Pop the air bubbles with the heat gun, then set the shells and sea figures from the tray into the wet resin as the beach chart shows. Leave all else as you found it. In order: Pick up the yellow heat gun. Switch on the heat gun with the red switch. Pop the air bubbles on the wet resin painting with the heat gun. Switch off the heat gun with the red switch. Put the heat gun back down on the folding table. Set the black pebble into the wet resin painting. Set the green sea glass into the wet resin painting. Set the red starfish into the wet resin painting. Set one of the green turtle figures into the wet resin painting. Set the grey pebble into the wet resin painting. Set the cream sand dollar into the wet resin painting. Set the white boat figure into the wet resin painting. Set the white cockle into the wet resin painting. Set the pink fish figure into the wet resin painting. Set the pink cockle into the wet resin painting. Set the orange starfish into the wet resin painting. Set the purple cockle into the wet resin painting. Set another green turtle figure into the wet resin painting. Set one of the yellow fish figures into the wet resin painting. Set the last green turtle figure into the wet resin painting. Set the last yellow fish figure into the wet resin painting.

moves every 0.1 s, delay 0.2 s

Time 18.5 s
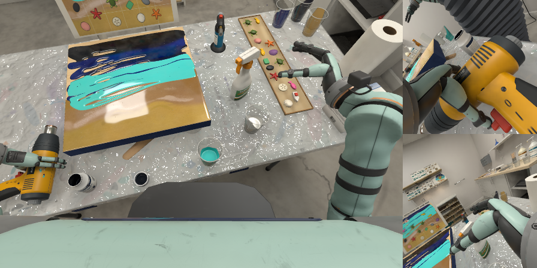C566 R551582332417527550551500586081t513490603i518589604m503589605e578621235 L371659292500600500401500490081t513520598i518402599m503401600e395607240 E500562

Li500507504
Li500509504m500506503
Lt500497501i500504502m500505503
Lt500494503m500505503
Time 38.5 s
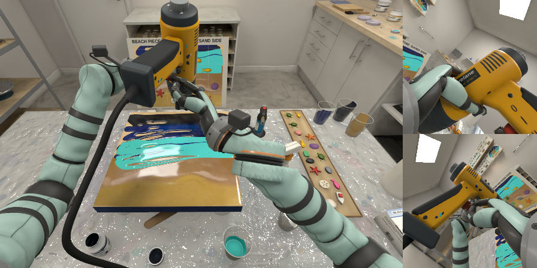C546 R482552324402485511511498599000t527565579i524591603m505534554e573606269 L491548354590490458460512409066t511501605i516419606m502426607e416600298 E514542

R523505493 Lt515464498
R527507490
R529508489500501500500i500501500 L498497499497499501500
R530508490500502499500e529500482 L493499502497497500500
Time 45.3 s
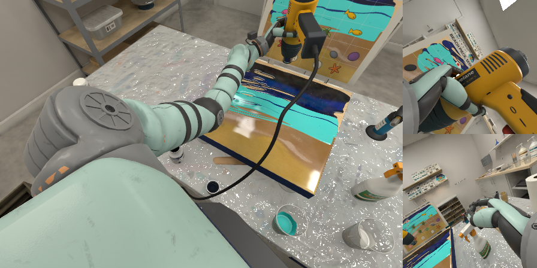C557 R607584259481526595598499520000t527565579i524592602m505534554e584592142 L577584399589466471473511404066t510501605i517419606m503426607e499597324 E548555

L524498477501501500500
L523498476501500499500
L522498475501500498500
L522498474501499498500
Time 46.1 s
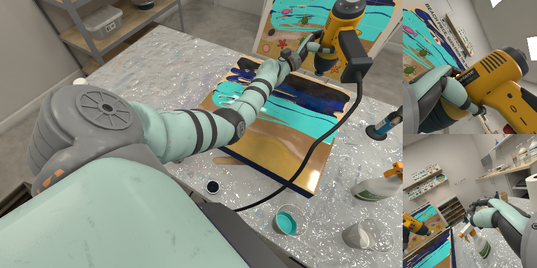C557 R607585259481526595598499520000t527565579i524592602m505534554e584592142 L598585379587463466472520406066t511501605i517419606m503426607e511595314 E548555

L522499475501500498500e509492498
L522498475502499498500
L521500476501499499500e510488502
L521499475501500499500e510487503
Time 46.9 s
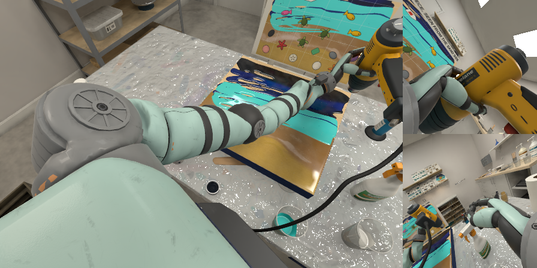C557 R607585259481526595598500520000t527565579i524592602m505534554e583593142 L616587357584464459468527409066t512501605i517419606m503426607e518590310 E548555

L483492494494511507500
L477494505494507505500
L474495515495503503500
L473497521496501502500
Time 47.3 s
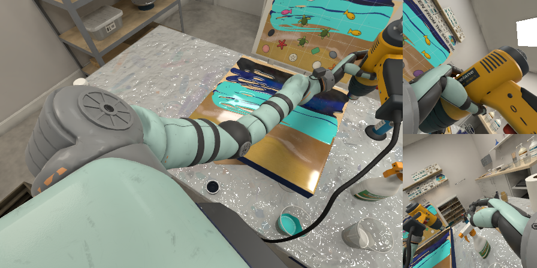C557 R607585259481526595598499520000t527565579i524592602m505534554e584592142 L610585354579469448452518415066t510501605i517419607m503426607e510600308 E548555

L474497522496499502500
L474497522
L474497522496499502500
L474496522496499502500
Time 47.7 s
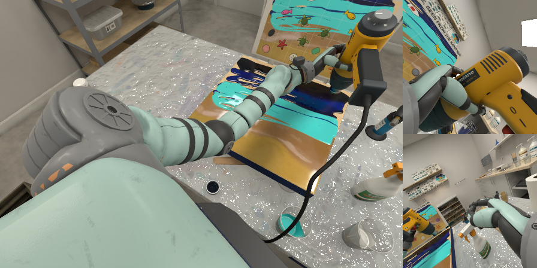C557 R607585259481526595598499520000t527565579i524592602m505534554e584592142 L599585363580469449451515414066t509501604i517419607m503426607e502604313 E548555

L474495522496498502500t516464498
L475495523496498502500
L476496523496499502500
L476496522496499502500
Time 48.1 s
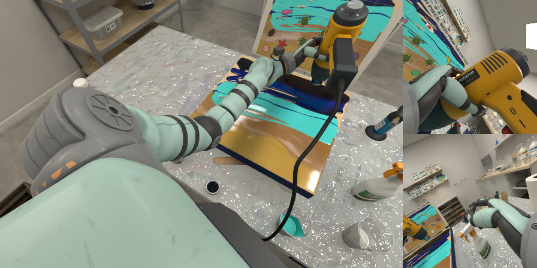C557 R607585259481526595598499520000t527565579i524592602m505534554e584592142 L588584373582469452453511413066t509501604i518419607m503426607e495605318 E548555

L475497521496499502500
L474497520496498502500
L474497520496497502500t517463498i497519502
L473496520497496501500
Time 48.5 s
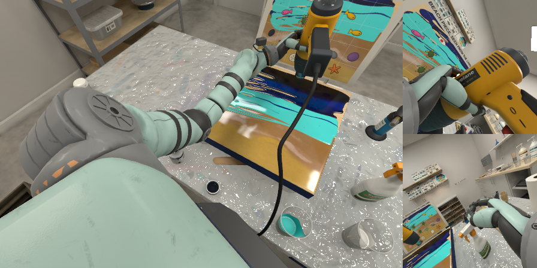C557 R607585259481526595598499520000t527565579i524592602m505534554e584592142 L577584383583469454454507412066t509501604i518419607m503426607e488605323 E548555

L473496519497495500500
L472496519497494500500i498520502m500516497
L472496519498494501500
L472497518498495501500
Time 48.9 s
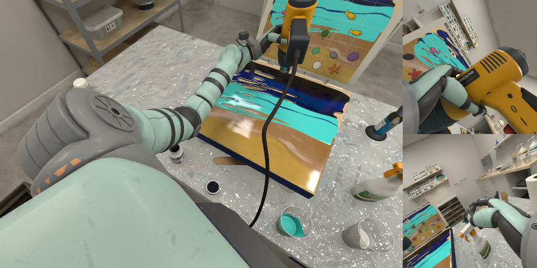C557 R607585259481526595598499520000t527565579i524592602m505534554e584592142 L567584391586468460459505409067t511502605i516417606m503426607e484605325 E548555

L472497518498495500500
L473498518497494500500
L474498519497494500500
L473497519498494500500
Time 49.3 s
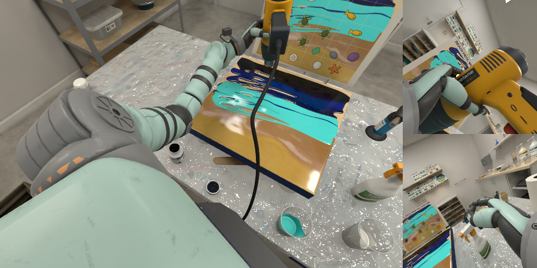C557 R607585259481526595598499520000t527565579i524592602m505534554e584592142 L555584400589468467467505406066t511501605i515419606m502426607e478605327 E548555

L473497517498494501500
L473497517498494501500
L472497517498494500500t513463498i500518502
L472497518498494500500
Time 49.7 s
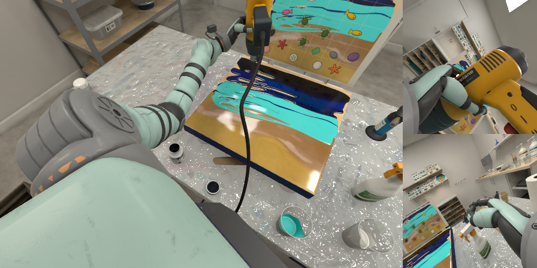C557 R607585259481526595598499520000t527565579i524592602m505534554e584592142 L543584409591468476476504403066t512501605i515419606m502426607e473604329 E548555

L472497517498494500500
L472497516498493500500
L473498516498493500500
L473498516498493499500
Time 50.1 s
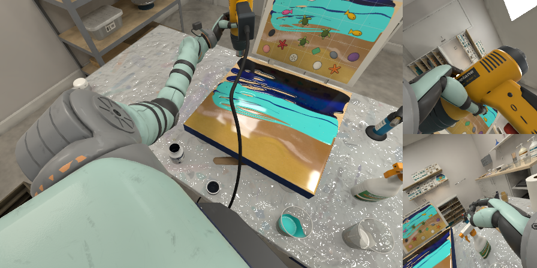C557 R607585259481526595598499520000t527565579i524592602m505534554e584592142 L529584419593467485486504401066t512501605i516418606m502426607e468602331 E548555

L473496516498493499500
L473497516498493500500
L475497514499493500500t512463498
L485497508
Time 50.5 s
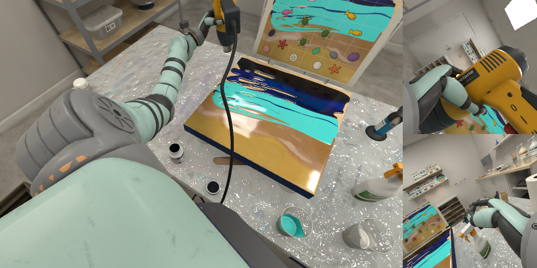C557 R607585259481526595598499520000t527565579i524592602m505534554e585592142 L517585427594466495496505400066t512501605i516418606m502426607e465600334 E548555

hold
L500496499498499500500
hold
hold
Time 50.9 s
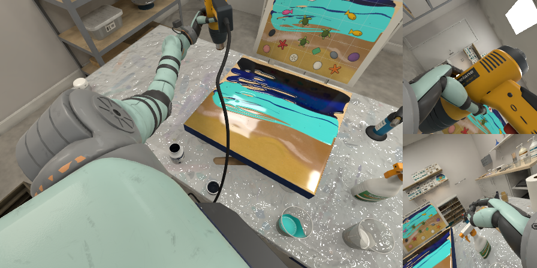C557 R607585259481526595598499520000t527565579i524592602m505534554e585592142 L513585430594466498500505400066t511501605i516418606m502426607e465599335 E548555

L500497499498500499500
Lt511463498
hold
L501496498
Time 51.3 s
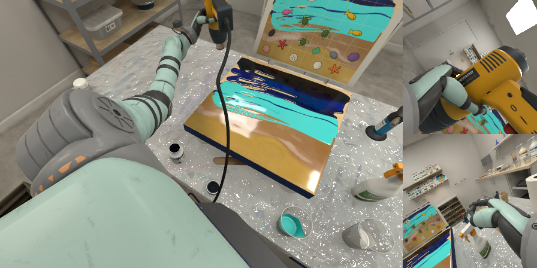C557 R607585259481526595598499520000t527565579i524592602m505534554e585592142 L513585430594465498500505400066t511501605i516418606m502426607e465599335 E548555

hold
hold
hold
hold
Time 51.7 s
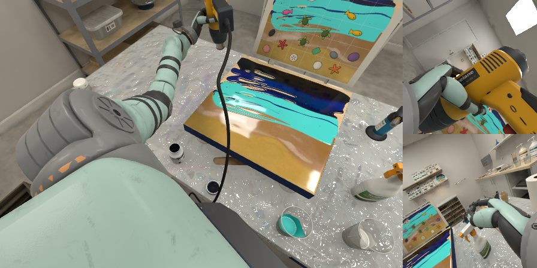C557 R607585259481526595598499520000t527565579i524592602m505534554e585592142 L513585430594465498500505400066t510501605i516418606m502426607e465599335 E548555

hold
hold
L498496489496504502500
L498495479495508504500e476509492
L500495473495510504500
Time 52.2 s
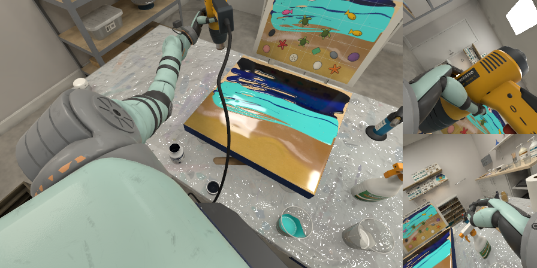C557 R607585259481526595598499520000t527565579i524592602m505534554e585592142 L513585430594465498500505400066t510501605i516418606m502426607e465599335 E548555

L503496472495510503500
L512495473497509502500
L522495476498508501500
L527496478498508500500
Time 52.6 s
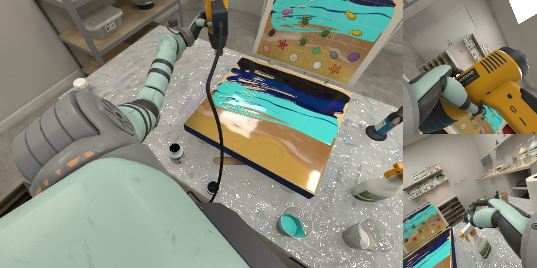C557 R607585259481526595598499520000t527565579i524592602m505534554e585592142 L514584418594470486485499401066t510501605i516418606m502426607e455604329 E548555

L528497479498507500500
L528497479499507500500
L527497479499507500500
L527497479499507500500
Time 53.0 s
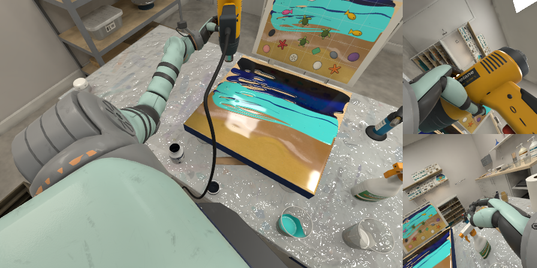C557 R607585259481526595598499520000t527565579i524592602m505534554e585592142 L524584410592470477475498403066t510501605i516418606m502426607e456606327 E548555

L527497478499507500500
L527498479499507500500
L527498480499507501500
L528498480499507501500
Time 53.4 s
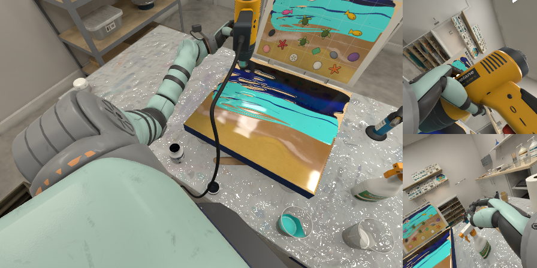C557 R607585259481526595598499520000t527565579i524592602m505534554e585592142 L537584399589470465463499407066t510501605i516419606m502426607e462608326 E548555

L527497480499506500500
L527496479499506500500
L527495478499507501500
L527496479498507501500
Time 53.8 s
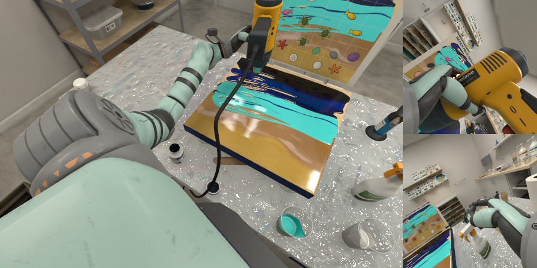C557 R607585259481526595598499520000t527565579i524592602m505534554e584592142 L550584390584470456454500411066t510501605i516419606m502426607e468608325 E548555

L528497479498507501500
L528498479499506501500
L528497480499506501500
L527497479499505501500
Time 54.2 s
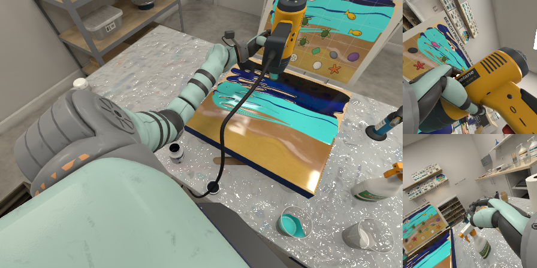C557 R607585259481526595598499520000t527565579i524592602m505534554e584592142 L562584381579470447444500417066t509501605i516419606m502426607e475608324 E548555

L526497478500504500500
L525498477500503500500
L525497478
L525497478500501501500
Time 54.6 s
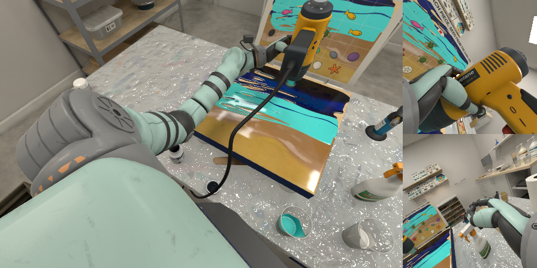C557 R607585259481526595598499520000t527565579i524592602m505534554e584592142 L574584371574470440438502422066t509501605i516419606m502426607e482608322 E548555

L525497478500502500500t514463498
L526497478500502500500
L527498478499502501500
L526498479499502501500
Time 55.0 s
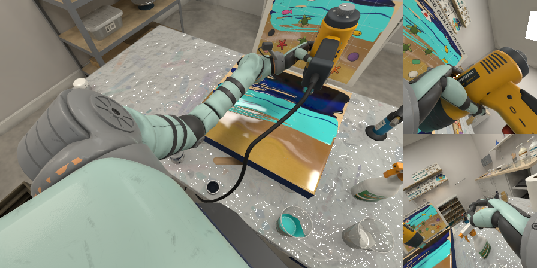C557 R607585259481526595598499520000t527565579i524592602m505534554e584592142 L584584363572470438436504423066t509501605i516419606m502426607e487608320 E548555

L525498480500501501500
L525497479500501501500
L525497478500502501500
L522496477499502501500
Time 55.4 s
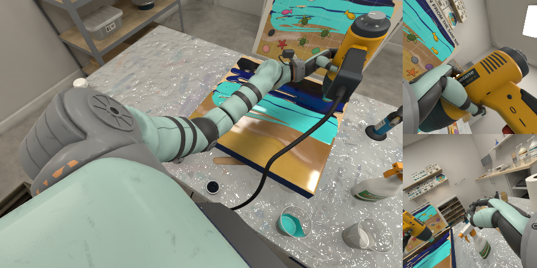C557 R607585259481526595598499520000t527565579i524592602m505534554e584592142 L596585354570471435433505426066t509501605i516419606m502426607e496606316 E548555

L518496475499502501500
L507496474498504502500t515463498e499504497
L494496476497504503500
L481496486497503503500
